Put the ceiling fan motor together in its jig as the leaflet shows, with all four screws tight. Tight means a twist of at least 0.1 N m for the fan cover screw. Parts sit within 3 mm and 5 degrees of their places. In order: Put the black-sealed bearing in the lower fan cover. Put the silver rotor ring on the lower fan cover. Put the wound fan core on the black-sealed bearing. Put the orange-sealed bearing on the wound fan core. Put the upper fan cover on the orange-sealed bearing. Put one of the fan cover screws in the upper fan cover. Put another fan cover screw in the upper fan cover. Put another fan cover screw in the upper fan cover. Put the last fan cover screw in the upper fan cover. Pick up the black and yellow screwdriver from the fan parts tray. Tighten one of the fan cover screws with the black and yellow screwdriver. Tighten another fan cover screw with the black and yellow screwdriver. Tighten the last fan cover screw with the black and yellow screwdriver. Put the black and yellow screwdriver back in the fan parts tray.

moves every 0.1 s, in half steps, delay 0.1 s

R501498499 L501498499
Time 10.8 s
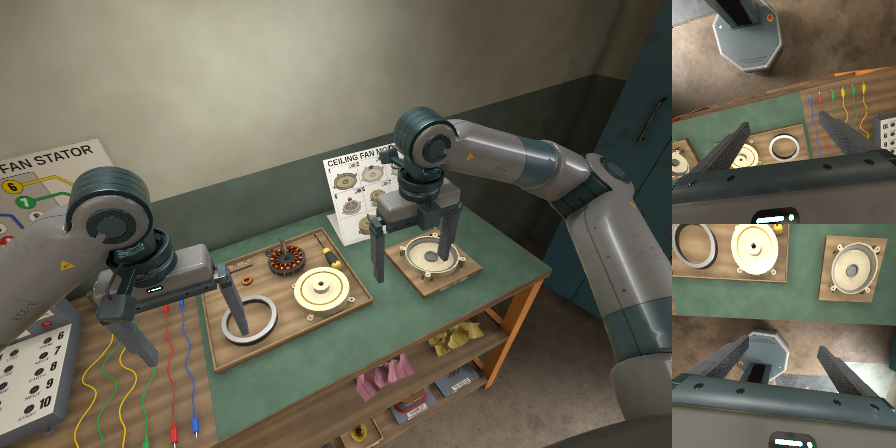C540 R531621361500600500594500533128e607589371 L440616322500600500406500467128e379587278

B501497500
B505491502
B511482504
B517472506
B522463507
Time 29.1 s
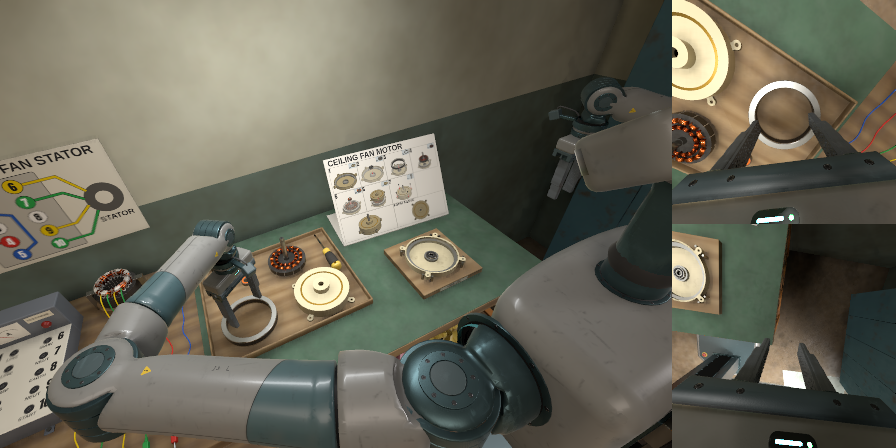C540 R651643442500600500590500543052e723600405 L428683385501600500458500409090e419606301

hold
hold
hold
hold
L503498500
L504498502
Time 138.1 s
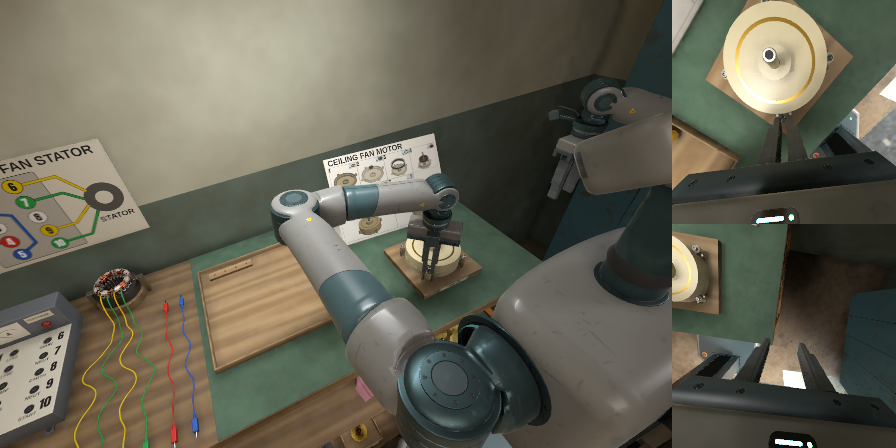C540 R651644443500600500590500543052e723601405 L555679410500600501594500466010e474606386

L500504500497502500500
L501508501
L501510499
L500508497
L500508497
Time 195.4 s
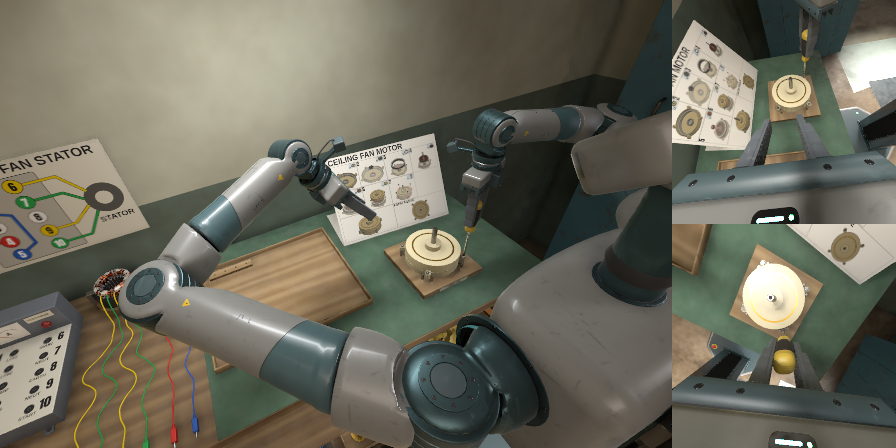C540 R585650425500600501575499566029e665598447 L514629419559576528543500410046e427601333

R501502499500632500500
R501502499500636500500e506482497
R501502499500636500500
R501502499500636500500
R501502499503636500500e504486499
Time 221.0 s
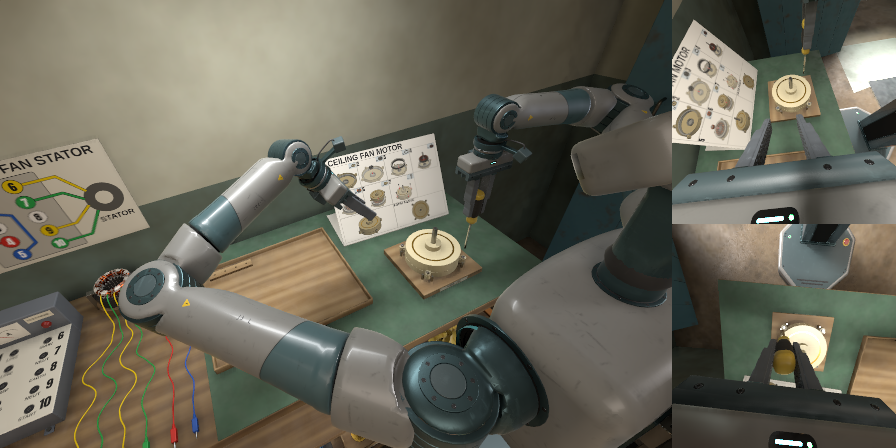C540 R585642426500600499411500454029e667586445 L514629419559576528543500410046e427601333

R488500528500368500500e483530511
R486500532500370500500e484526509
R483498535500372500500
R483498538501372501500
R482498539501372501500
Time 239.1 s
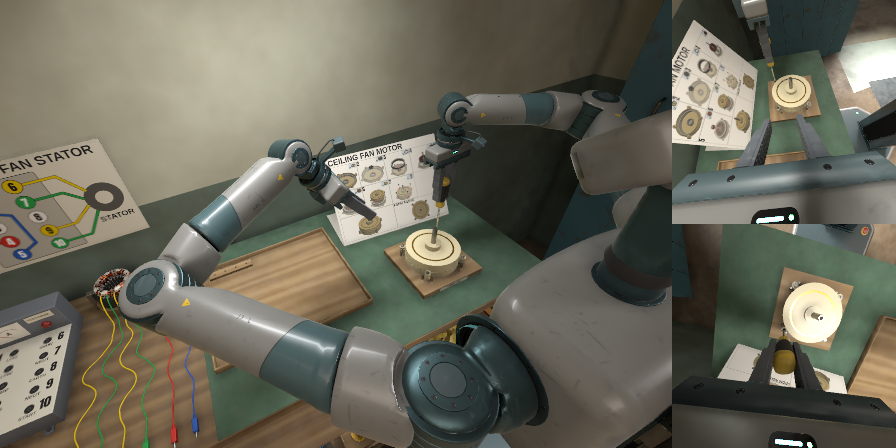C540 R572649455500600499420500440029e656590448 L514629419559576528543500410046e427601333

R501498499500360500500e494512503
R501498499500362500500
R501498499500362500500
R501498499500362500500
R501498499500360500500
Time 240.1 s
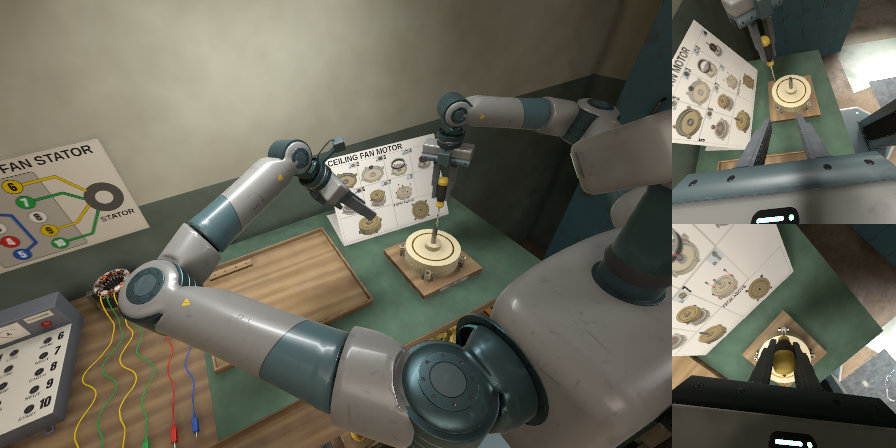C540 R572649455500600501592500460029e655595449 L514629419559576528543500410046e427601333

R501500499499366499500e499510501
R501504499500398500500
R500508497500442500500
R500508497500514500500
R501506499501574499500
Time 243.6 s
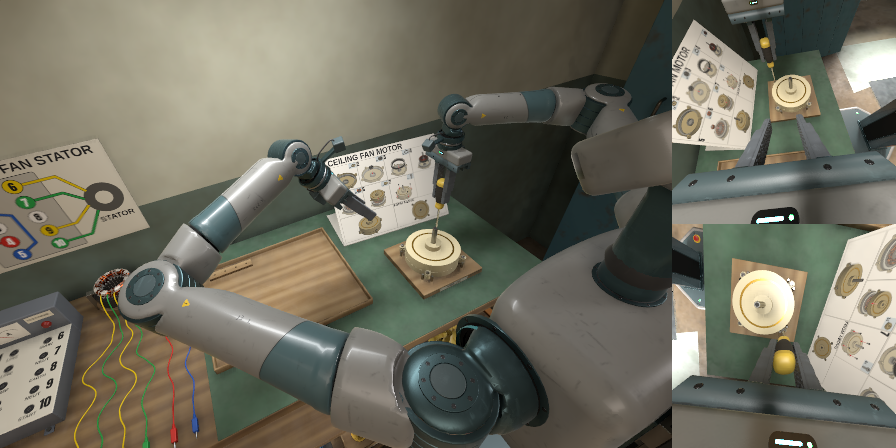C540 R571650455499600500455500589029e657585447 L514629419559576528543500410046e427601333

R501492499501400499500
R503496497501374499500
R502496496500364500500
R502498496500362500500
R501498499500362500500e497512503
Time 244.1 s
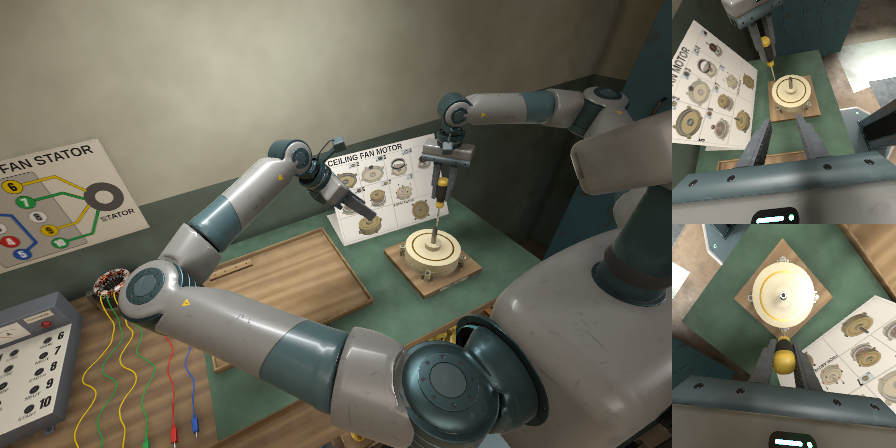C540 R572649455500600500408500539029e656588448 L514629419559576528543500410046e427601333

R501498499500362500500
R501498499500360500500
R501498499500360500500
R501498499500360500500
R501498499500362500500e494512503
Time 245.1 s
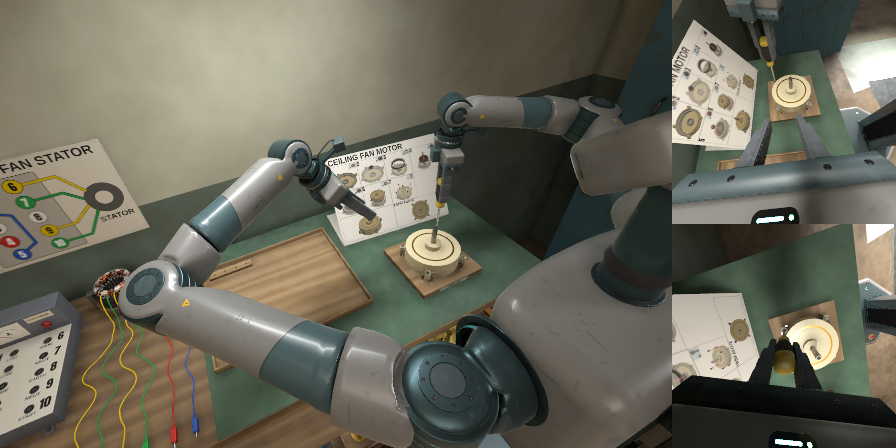C540 R572649455500600500511500401029e656594449 L514629419559576528543500410046e427601333

R500498497499362499500
R500496497500362500500
R500498497500362500500
R501498499500360500500e496506501
R501498499500360500500
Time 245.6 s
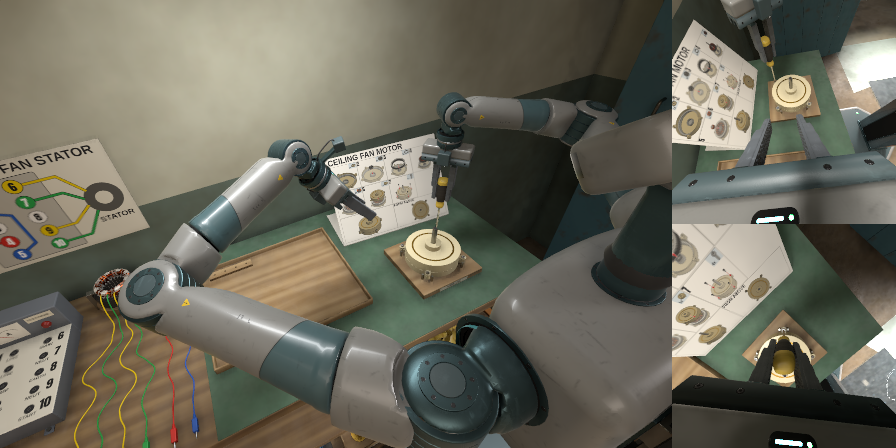C540 R572649455500600500591500459029e655596449 L514629419559576528543500410046e427601333

R500498500500366500500
R500504497500398500500
R501510499501442499500
R501510499501514499500
R503506500501576499500
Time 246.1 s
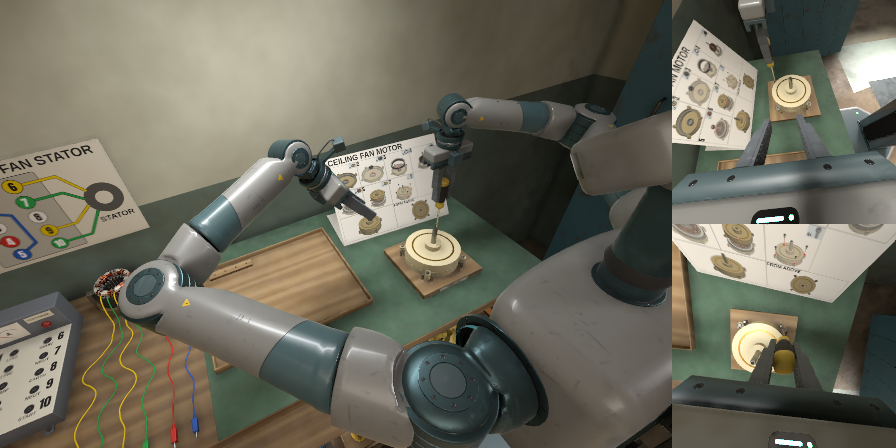C540 R572650455500600500590500543029e655598449 L514629419559576528543500410046e427601333

R503504500500618500500
R503504500500634500500e497492500
R503504500500638500500
R503504497501638499500
R503504497501638499500
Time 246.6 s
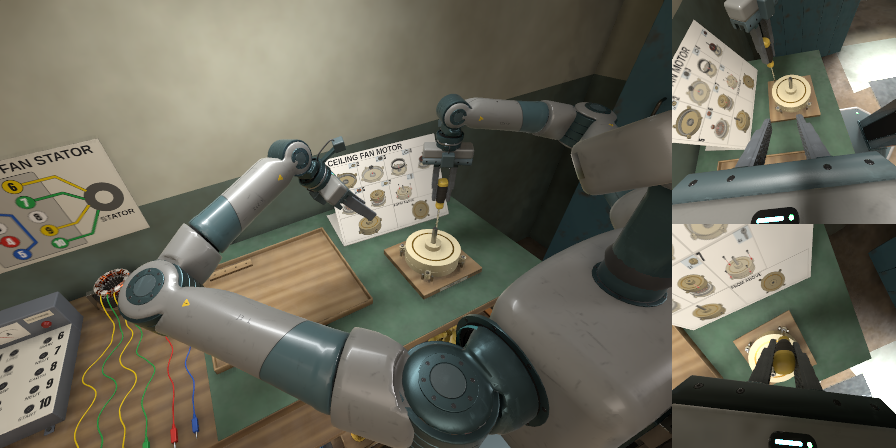C540 R572650455500600500595499470029e655597449 L514629419559576528543500410046e427601333

R503504497501630499500
R503504500501592499500
R503504500501550499500
hold
hold
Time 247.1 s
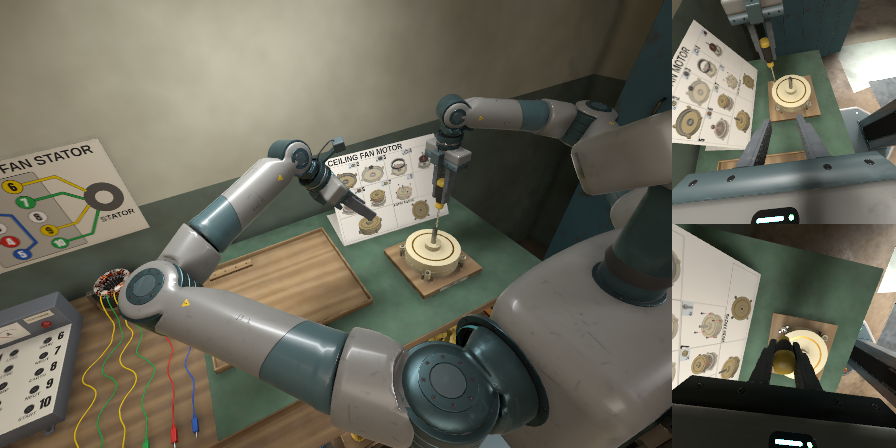C540 R572650455501600499545499411029e655596449 L514629419559576528543500410046e427601333

hold
R504504499503544500500e501492499
R503504497503588500500
R503504497503622500500
R501504499501630499500
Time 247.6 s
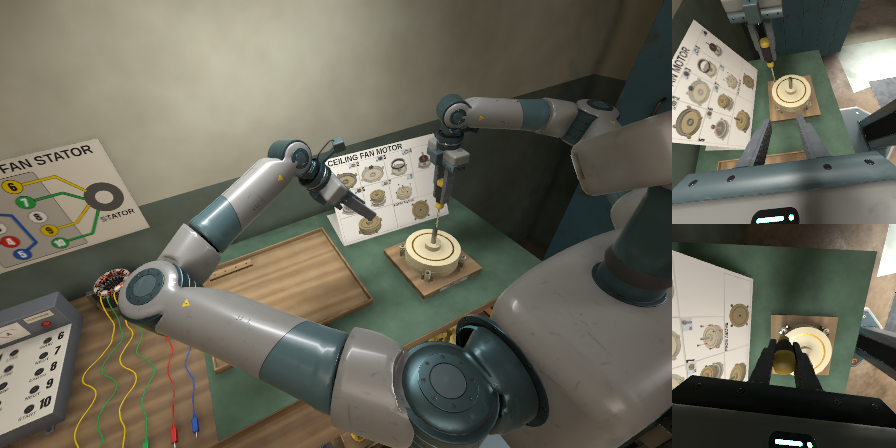C540 R572650455500600499524499403029e656595449 L514629419559576528543500410046e427601333

R501504499500632500500
R501504499500632500500e501490499
R501504499501632499500
R501506499501632499500
R501506499501632499500
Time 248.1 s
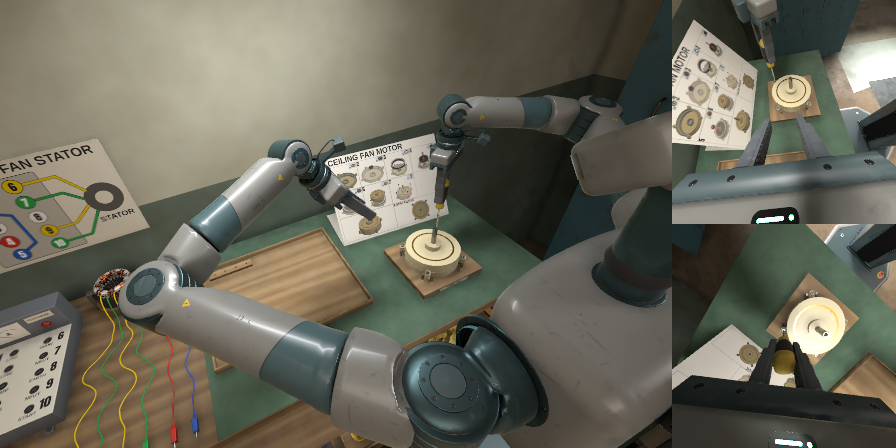C540 R572650455500600499434499425029e656592448 L514629419559576528543500410046e427601333

R501506499501632499500
R501506499501632499500
R503506500501632499500e501488499
R503506500501632499500
R503506500501632499500
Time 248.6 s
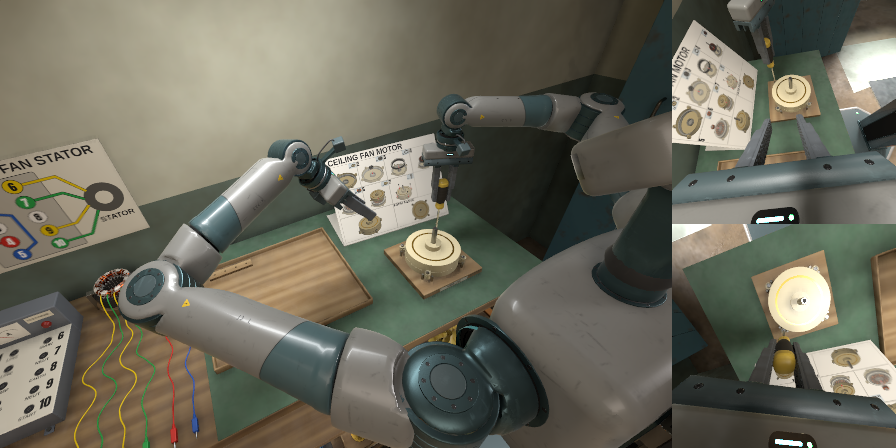C540 R571650455500600499401500512029e656591448 L514629419559576528543500410046e427601333

R501506499501632499500
R501504499501624499500
R501498499
R501494499501524499500
R501492499501458499500
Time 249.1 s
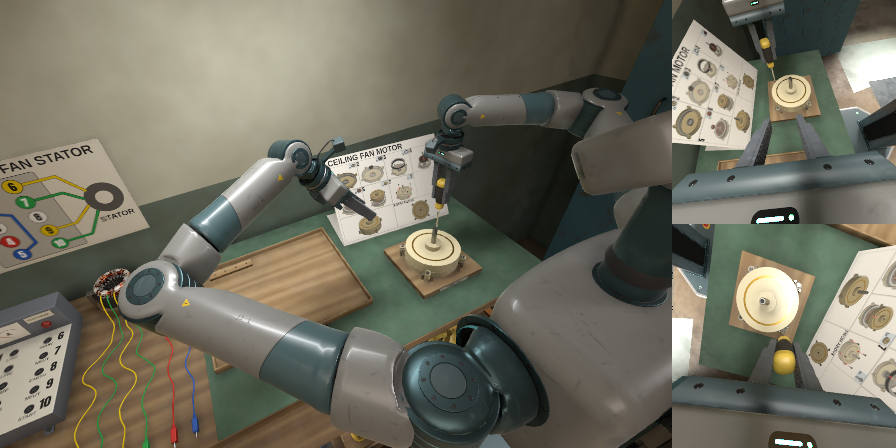C540 R571650455500600500448500585029e656588448 L514629419559576528543500410046e427601333

R503492497500412500500e496504501
R503494497500386500500e499506501
R503496497500378500500
R501498499500376500500
R501498499500374500500
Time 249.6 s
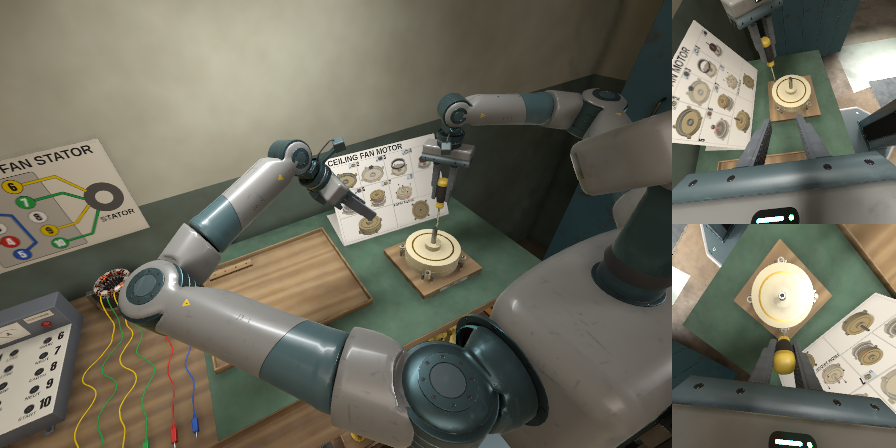C540 R572649455500600500410500543029e656589448 L514629419559576528543500410046e427601333

R501498499500374500500
R501498499501374501500e499508501
R501498499500374500500
R500498497500374500500
R500498497500374500500
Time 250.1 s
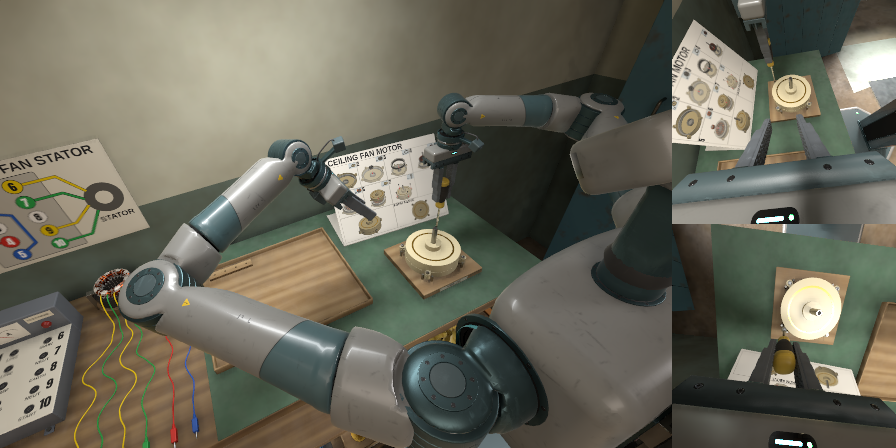C540 R572650455500600500412500452029e656591448 L514629419559576528543500410046e427601333

R500498497499374501500
R501498499500374500500
R503498500500376500500
R501498499500376500500e491508503
R501500499500380500500
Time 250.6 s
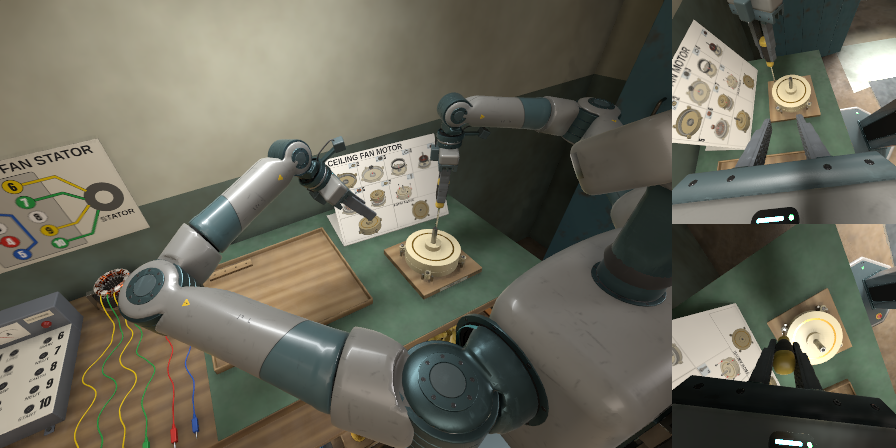C540 R572649455500600500487500401029e656594449 L514629419559576528543500410046e427601333

R501504499500406500500
R501510499500446500500
R501510499500512500500
R501508499501570499500
R501508499501610499500
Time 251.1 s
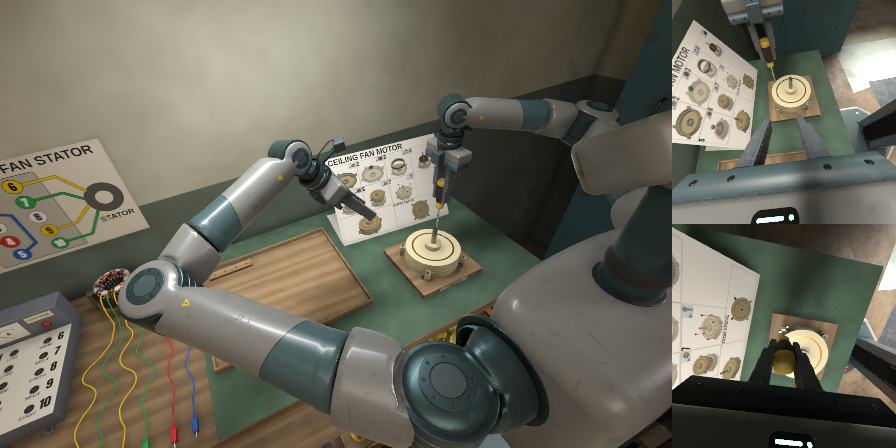C540 R572650455500600499543499410029e655596449 L514629419559576528543500410046e427601333

R501506499501624499500e501490499
R501506499500628500500
R501508499501628501500
R501508499501628499500
R501508499501620499500
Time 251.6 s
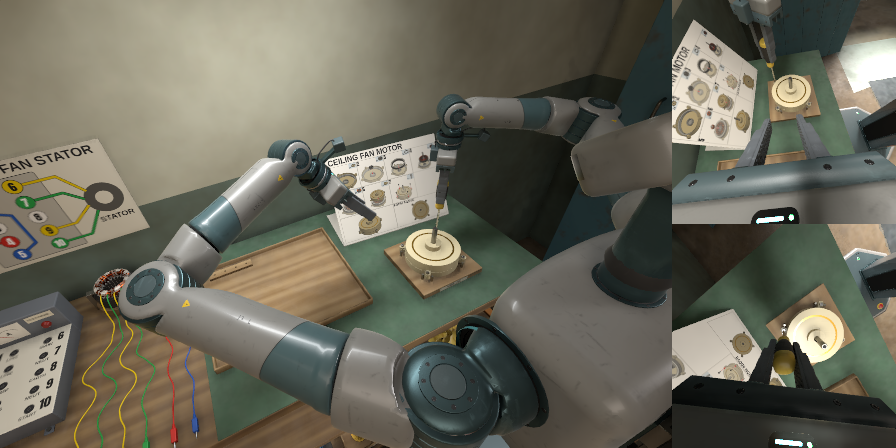C540 R572650455500600499459499409029e656594449 L514629419559576528543500410046e427601333

R501508499501586499500
hold
R503508500501518501500
hold
hold
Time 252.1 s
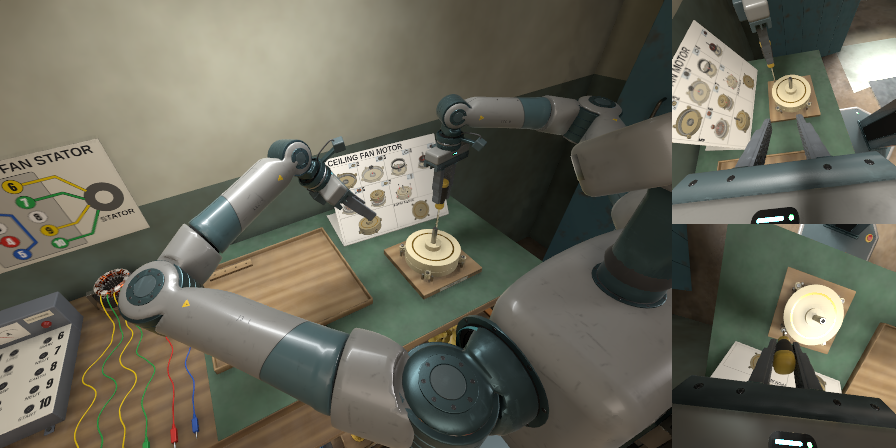C540 R572650455500600499417500444029e656593449 L514629419559576528543500410046e427601333

R501508499501488499500
R501506499501474499500
R501498499501474499500
R503488500
R503472500
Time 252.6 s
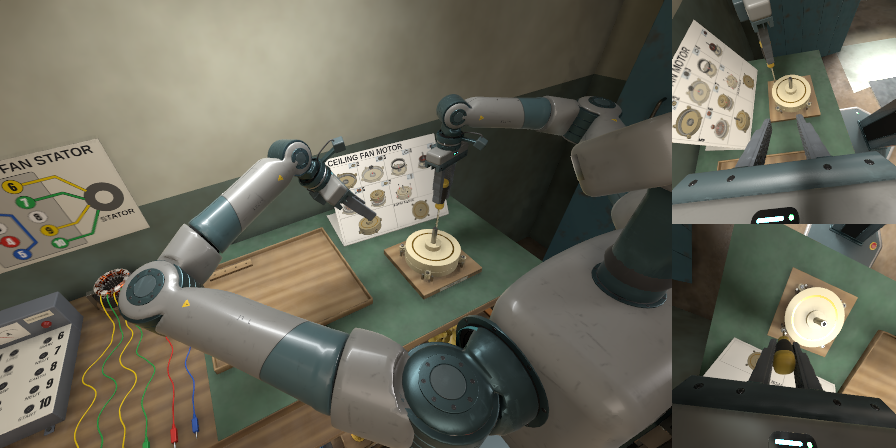C540 R572650455500600499424500436029e656593449 L514629419559576528543500410046e427601333

R503456500501496501500
R502452496501476501500
R500460497500450500500e492484500
R497474497500414500500e486494502
R492488494499388499500e484500504
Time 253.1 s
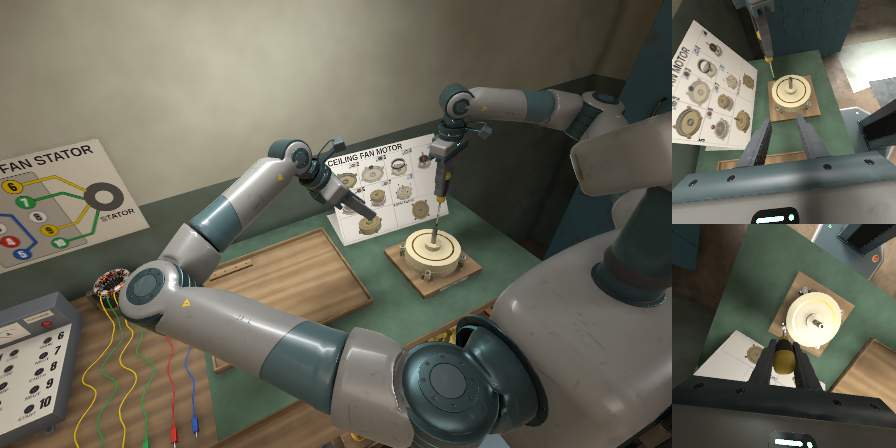C540 R572643455500600500433500425029e656590448 L514629419559576528543500410046e427601333

R483496491500370500500
R476498486500364500500
R467498482500362500500
R461498479500362500500
R454498477500362500500e453492505
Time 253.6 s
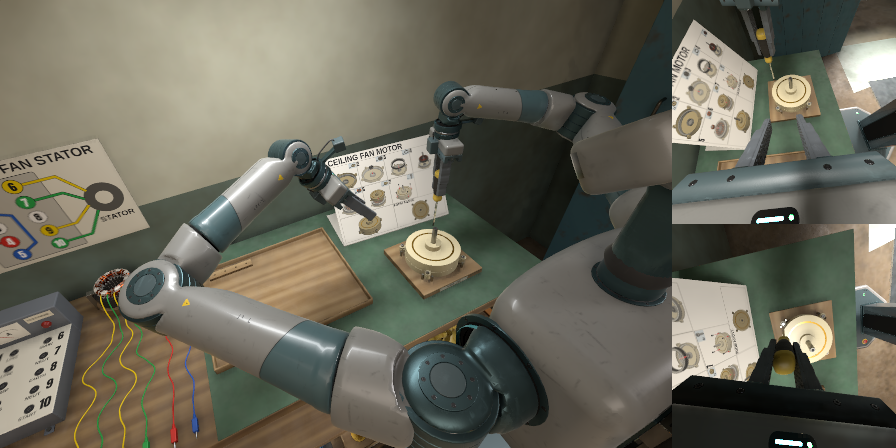C540 R568642453500600500520500402029e651591449 L514629419559576528543500410046e427601333

R450498476500362500500e450478502
R446498474500362500500e448482502
R444496473500362500500
R444498473500362500500
R447498473500362500500
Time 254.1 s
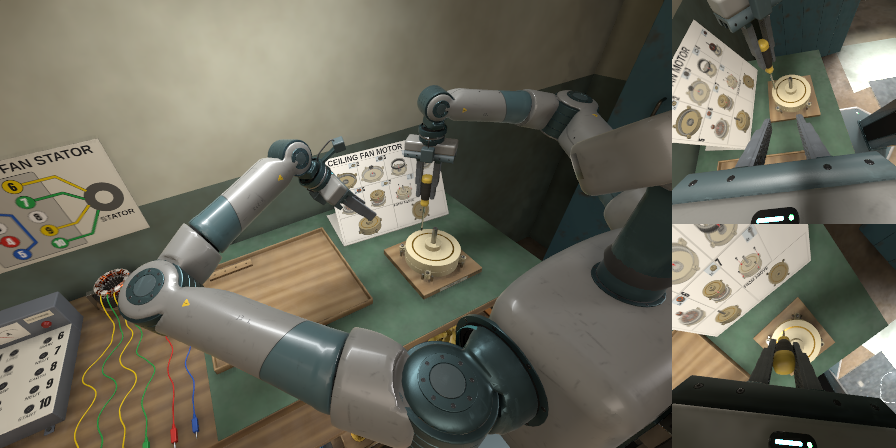C540 R557642448501600500594499467029e640589450 L514629419559576528543500410046e427601333

R451500474500360500500e446506501
R454498477500360500500e453484497
R461498479500362500500e462486497
R467496482501366501500e465494497
R475498485499384501500
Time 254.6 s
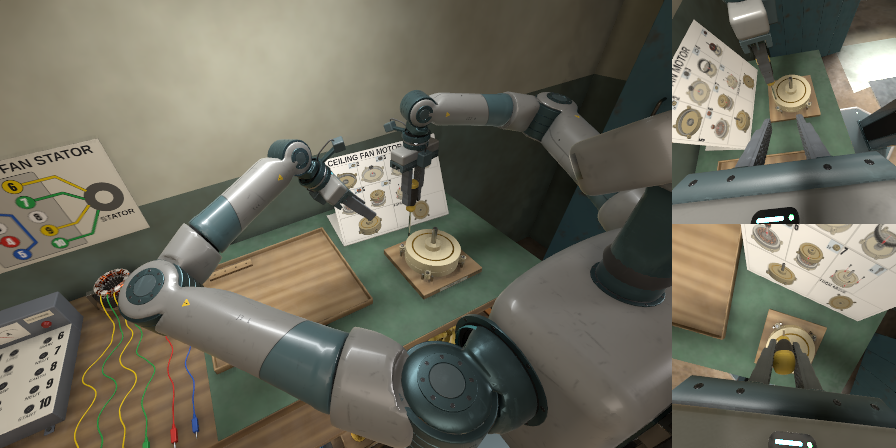C540 R546642443501600500576499565029e629589450 L514629419559576528543500410046e427601333

R483498491500410500500
R492498494500446500500
hold
hold
hold
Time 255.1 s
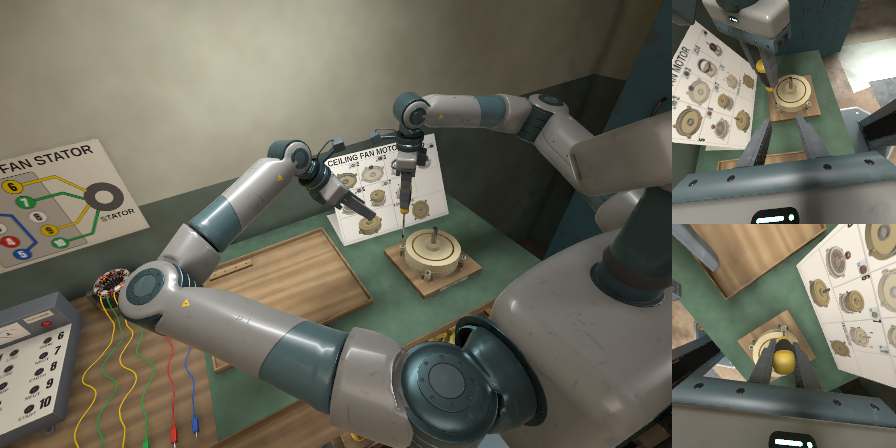C540 R542642441500600500525500597029e625590450 L513629419559576528543500410046e427601333

hold
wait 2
R504498499
hold
hold
R503498500
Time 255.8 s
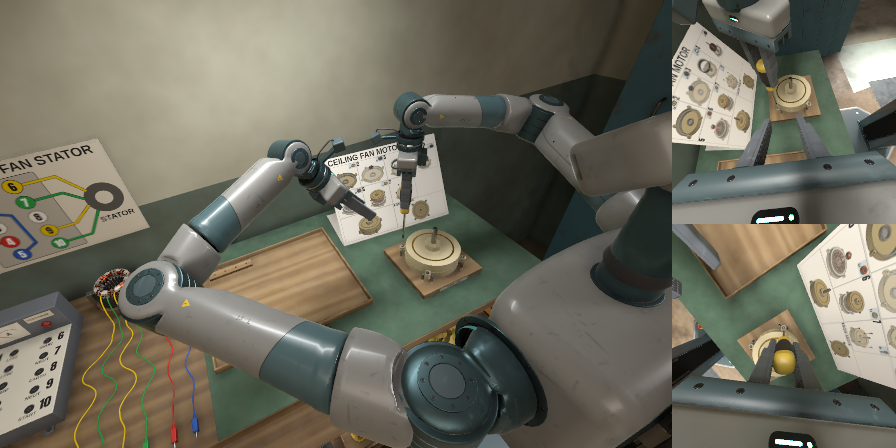C540 R542642441500600500525500597029e625590450 L514629419559576528543500410046e427601333

hold
hold
R501516499
R500534497
R500544497
R500538497499506501500
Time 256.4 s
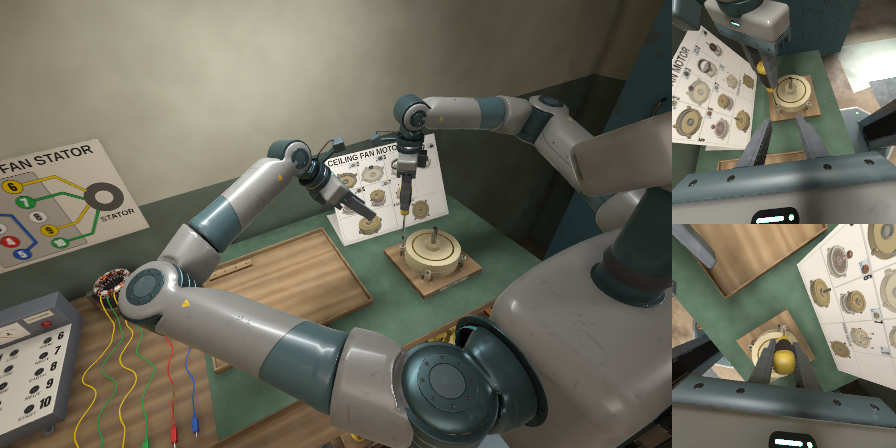C540 R542645441500600500525500597029e625591450 L514629419559576528543500410046e427601333

R501524499500544503500
R503510497501590501500
R501504499501624501500
R503502500500636500500e499486499
R501502501500638500500
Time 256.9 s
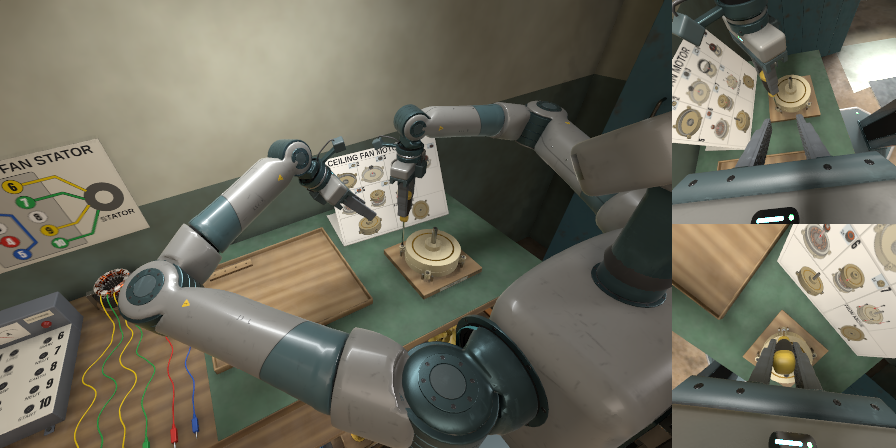C540 R542649441499600501562500579029e626594450 L514629419559576528543500410046e427601333

R503502500500638500500
R503502500500638500500
R503502500501638501500
R503502500501638501500
R501502499501638499500e497482497
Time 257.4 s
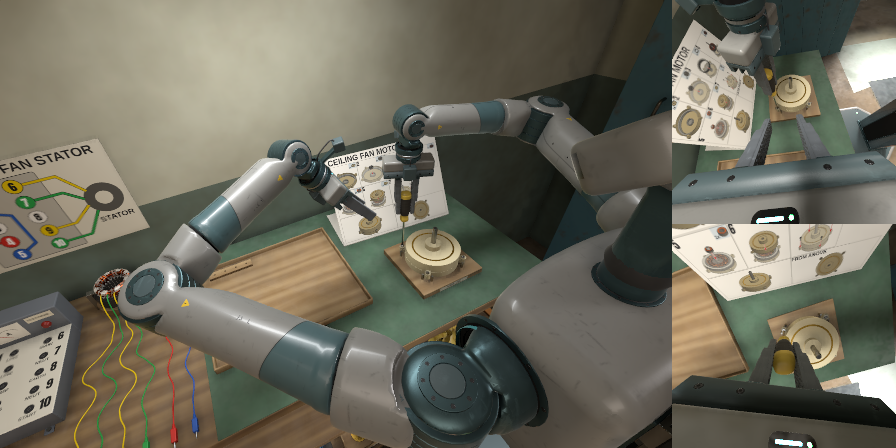C540 R542649441500600500599500488029e626591450 L514629419559576528543500410046e427601333

R501502499501638499500
R501502499501638499500
R503502497503640500500
R504502499501640501500
R504502499501638501500
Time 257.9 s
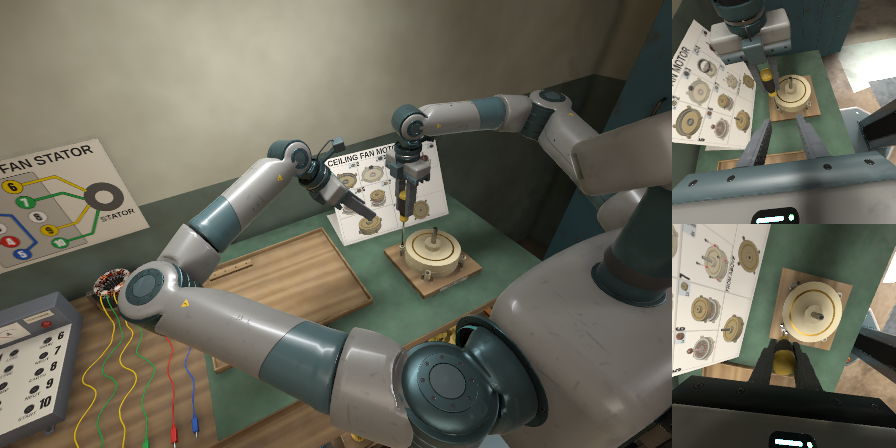C540 R542650441501600500540499408029e626587450 L513629419559576528543500410046e427601333

R503502500500638500500e500484497
R501502499501638499500
R501502499501638499500
R501502499501638499500
R501502499501638499500
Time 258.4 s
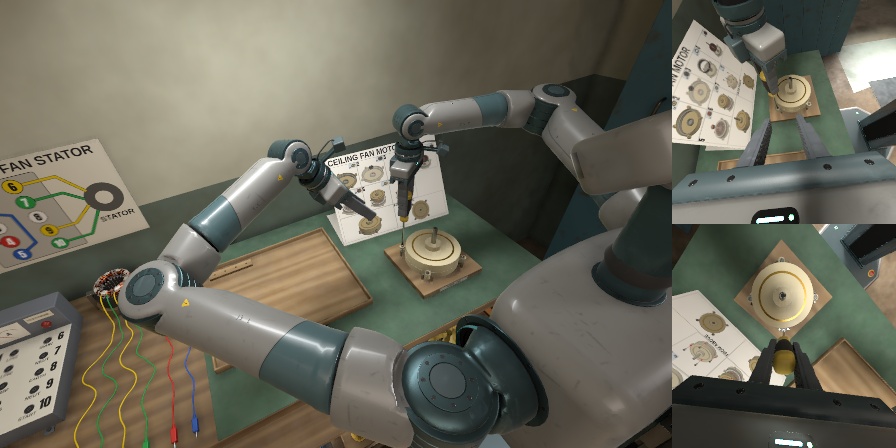C540 R542650441500600499442499419029e627583449 L514629419559576528543500410046e427601333

R501502499501638499500e500476494
R503502497501638499500
R503504497501638499500
R501504499500640500500
R501504499500640500500
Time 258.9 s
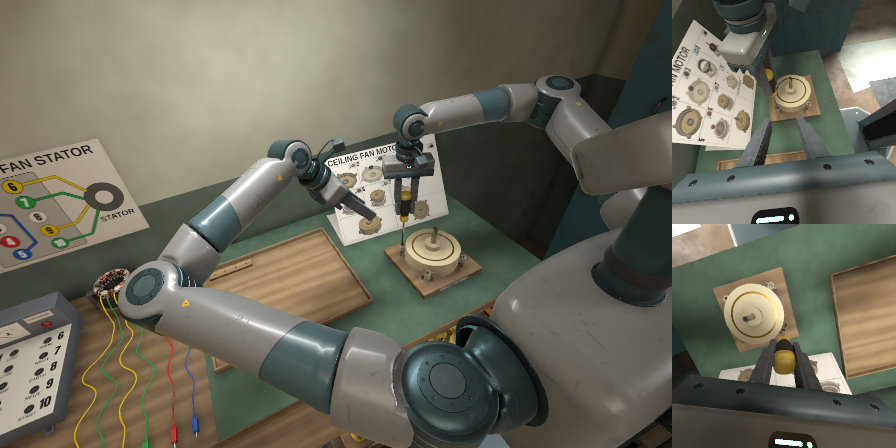C540 R542650441500600499400500508029e627578448 L514629419559576528543500410046e427601333

R501504499500632500500
R501504499500592500500
R501502499500548500500
hold
hold
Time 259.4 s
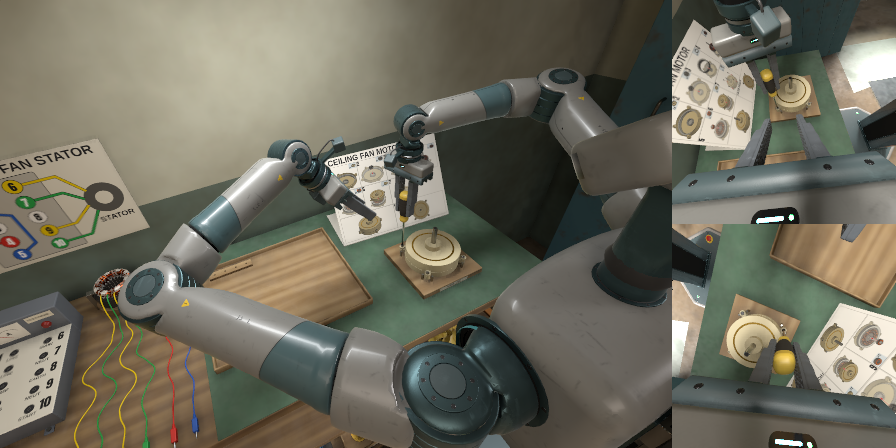C540 R542650441499600500438500578029e627575447 L514629419559576528543500410046e427601333

hold
R503496497500490500500
R503490497500474500500
R503488497500436500500
R503490497500398500500e498514504
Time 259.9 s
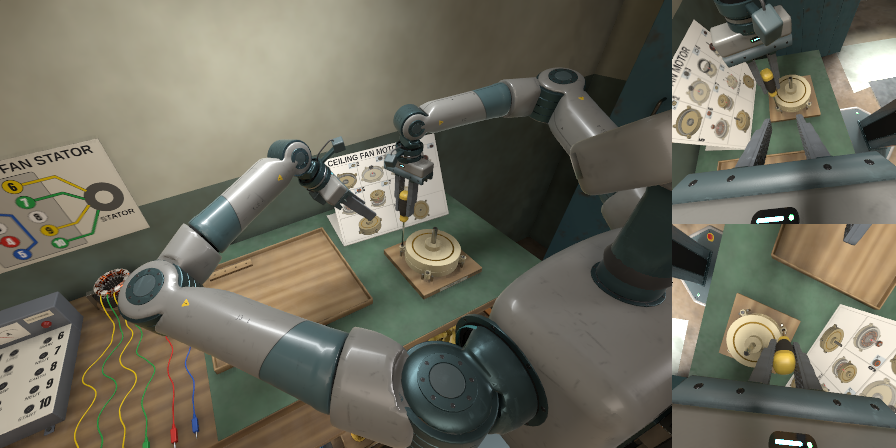C540 R542649441499600499432500574029e627575447 L513629419559576528543500410046e427601333

R503494497500372500500e497520506
R503498497500364500500
R501498499500362500500
R503498500500362500500
R503498500500362500500
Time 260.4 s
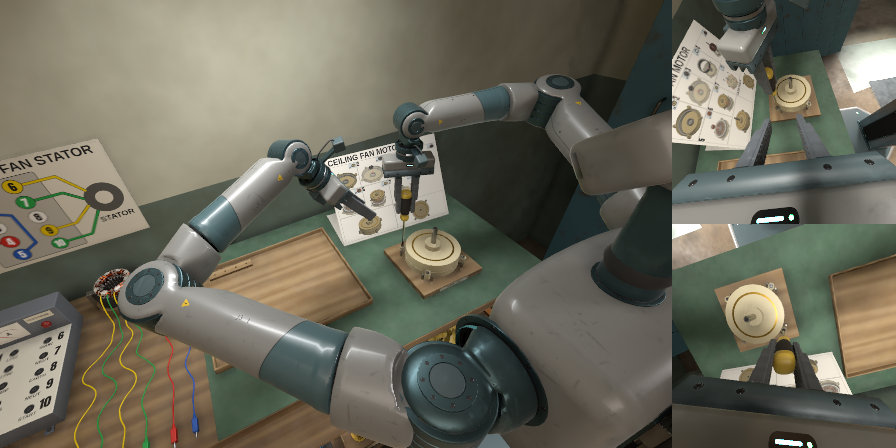C540 R542648441500600499401500488029e627578448 L514629419559576528543500410046e427601333

R504498499500362500500
R503498497500360500500e496520504
R503498497500360500500
R501498499500360500500
R501498499500362500500
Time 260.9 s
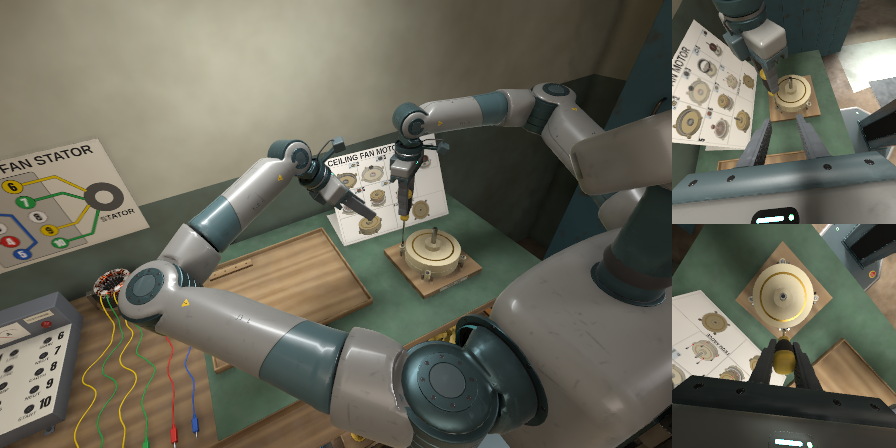C540 R542648441501600500460500408029e627583449 L514629419559576528543500410046e427601333

R503500500500362500500
R503498500500362500500
R503498500499362499500e497518503
R501498499499360499500
R500498500500360500500
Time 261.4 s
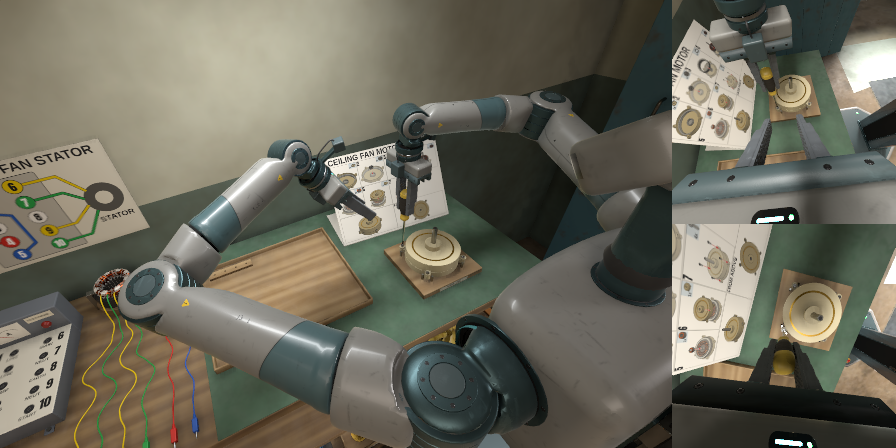C540 R542648441501600500559500419029e626588450 L514629419559576528543500410046e427601333

R501498499500360500500
R501498499500362500500e497516503
R501498499500362500500
R501498499500362500500
R501500499500366500500
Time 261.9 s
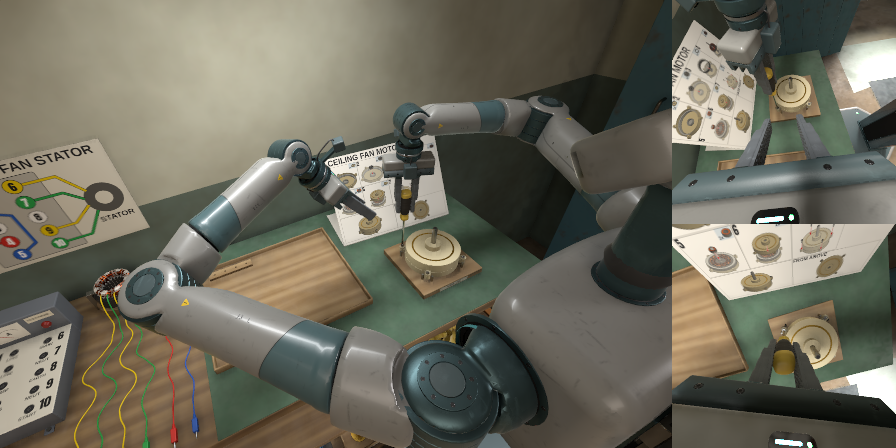C540 R542648441500600501599500510029e626591450 L514629419559576528543500410046e427601333

R501504499500398500500
R501508499500442500500
R501508499501514499500
R503506497501574499500e496492498
R501502499501616499500
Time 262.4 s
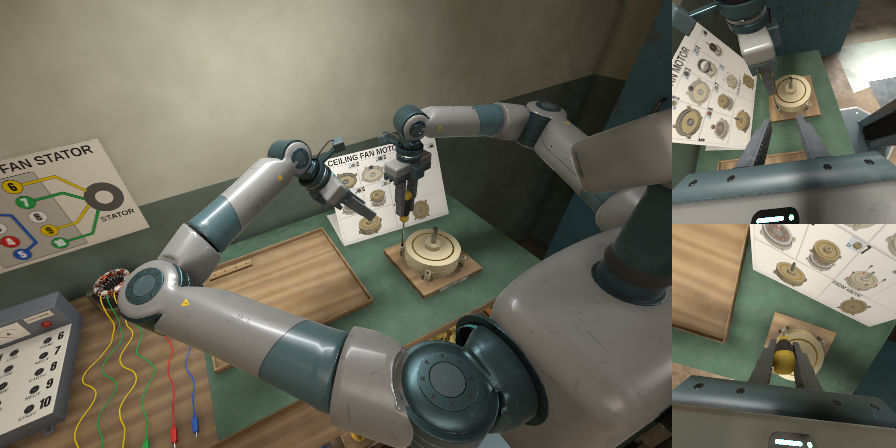C540 R542650441500600501584500554029e626594451 L514629419559576528543500410046e427601333

R503502500500630500500
R503502500500634500500
R504502499501636501500
R504502499501636501500
R503502497501636501500e501488499
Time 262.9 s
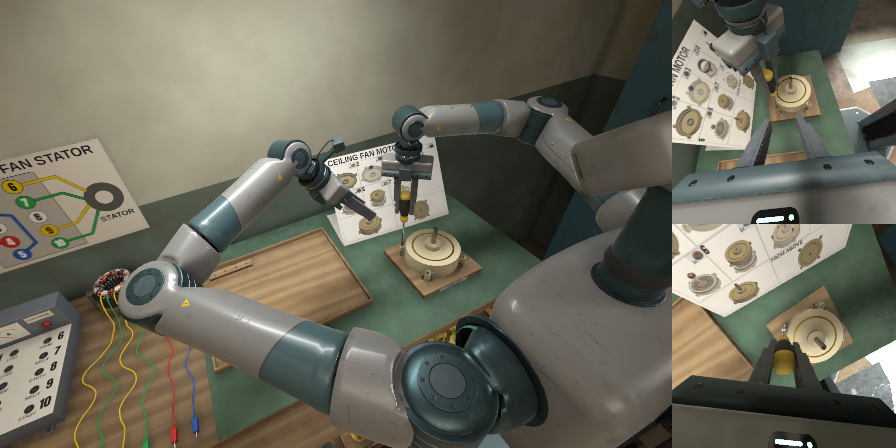C540 R542650441501600500592499461029e626591450 L514629419559576528543500410046e427601333

R501502499500634500500
R501502499501634499500
R503502497501634499500
R503502497503636500500e500484497
R504502499501636501500
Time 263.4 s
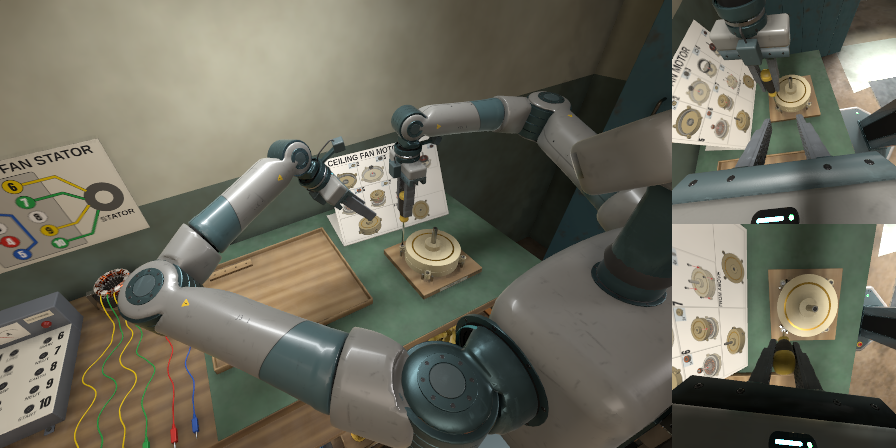C540 R542650441501600500518499402029e626588450 L513629419559576528543500410046e427601333

R504502499501636501500
R503502500500634500500
R501502499501634499500e499480496
R501502499501634499500
R503502497501636499500
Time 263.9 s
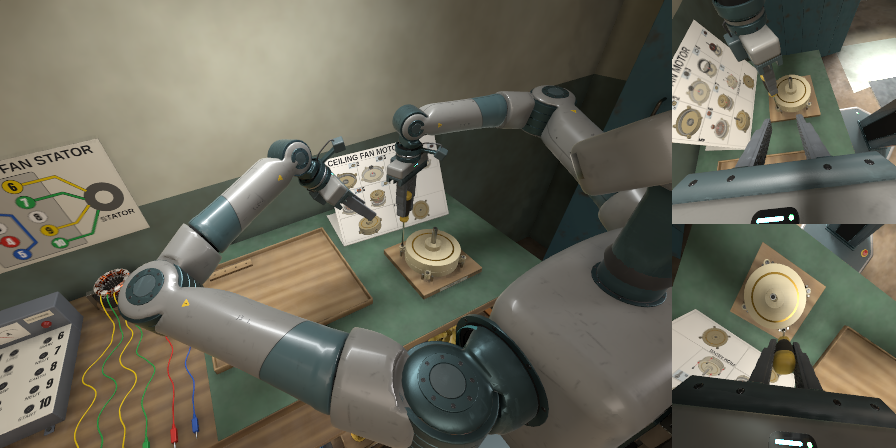C540 R542650441500600499426499432029e627585449 L514629419559576528543500410046e427601333

R503502497501636499500
R503502497500636500500
R501502499500634500500
R501502499500634500500
R501502499500634500500e497476494
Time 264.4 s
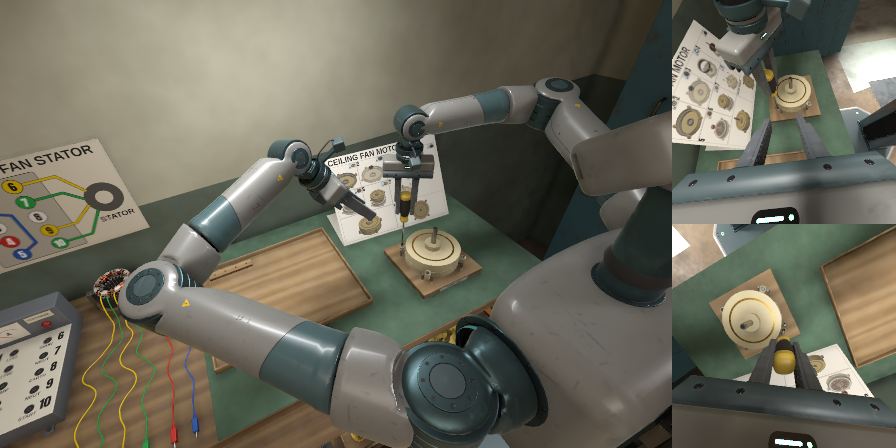C540 R542650441499600499403500526029e627580448 L514629419559576528543500410046e427601333

R501502499500628500500
R501502499500590500500
R501502499500548500500
hold
hold
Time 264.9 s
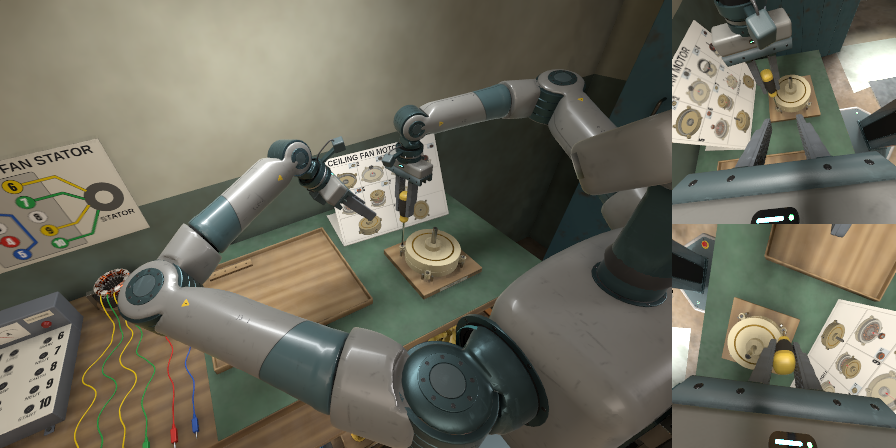C540 R542650441499600500443500582029e627576447 L514629419559576528543500410046e427601333

hold
R503496497500490500500
R503490497500474500500
R503490497500436500500
R503492497500400500500
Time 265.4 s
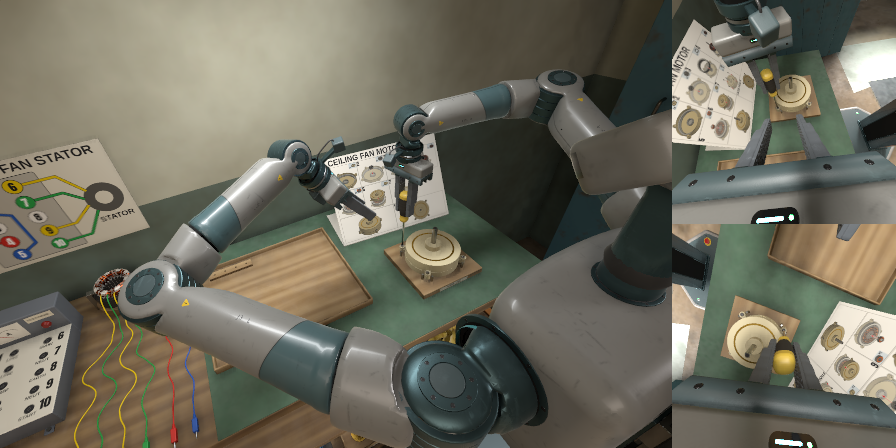C540 R542649441499600500436500577029e627576447 L513629419559576528543500410046e427601333

R503496497500372500500
R501496499500364500500
R503498500500362500500e497524506
R503498500500362500500
R503498497500362500500
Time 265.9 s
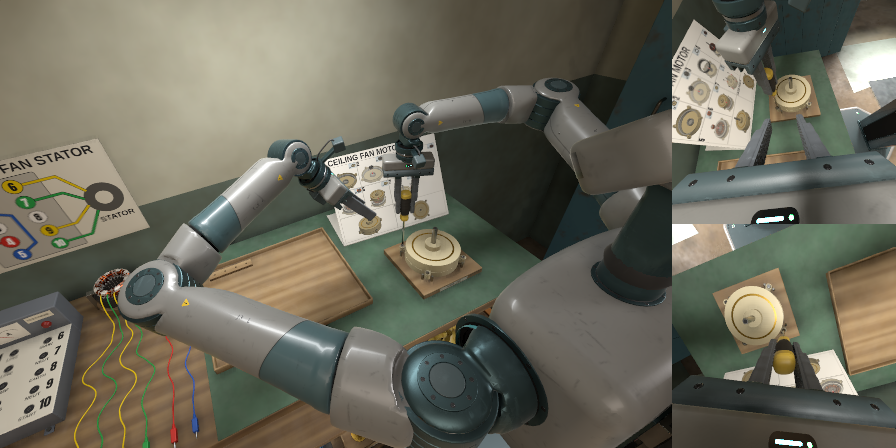C540 R542649441500600499400500493029e627580448 L514629419559576528543500410046e427601333

R503498497500360500500
R503498497500360500500
R501498499500360500500
R503498500500362500500e494516503
R501498499500362500500
